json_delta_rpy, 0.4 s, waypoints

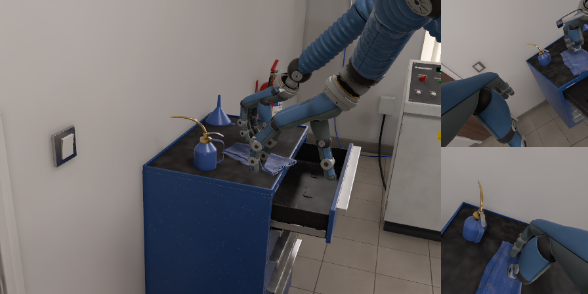R 818 -548 227, 3 -1 -100, 90 -44 3, 26, tips 27 49 198, 37 100 200, 8 101 200, -22 102 194. L 592 -100 338, 0 0 -100, -100 0 0, 154, tips 26 17 196, 37 -167 198, 7 -168 200, -22 -169 194. Camera 411 1042 840, 30 -88 -37, -94 -33 4

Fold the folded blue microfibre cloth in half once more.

{"right": {"position": {"x": -1.3, "y": -7.0, "z": -55.0}, "rotation": {"roll": -0.4, "pitch": 0.2, "yaw": -1.0}, "thumb": {"thumb_x": 0.2, "thumb_y": -0.4, "thumb_z": 0.1}, "index": {"index_x": 0.0, "index_y": 0.3, "index_z": 0.1}, "middle": {"middle_x": 0.0, "middle_y": 0.3, "middle_z": 0.1}, "ring": {"ring_x": 0.0, "ring_y": -0.1, "ring_z": 0.0}}, "left": {"position": {"x": 0.3, "y": -0.1, "z": -0.1}}}
